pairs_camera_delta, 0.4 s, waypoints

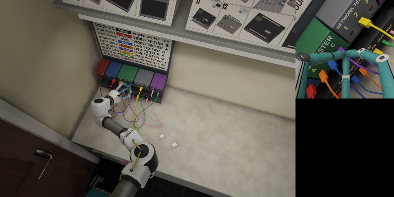R -126 -72 1098, 42 -40 82, -4 89 45, 0, tips 0 -4 198, 5 5 201, -5 6 201. Base. Camera 1097, 1 -47 -88

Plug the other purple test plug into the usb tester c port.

position x=+2 y=-1 z=+2 rotation rx=+0.6 ry=+0.1 rz=+0.1 thumb thumb_x=+0 thumb_y=-5 thumb_z=+1 index index_x=-2 index_y=-3 index_z=-3 middle middle_x=+1 middle_y=-4 middle_z=-2 | base forward=+0 left=+0 turn_left=+0.0
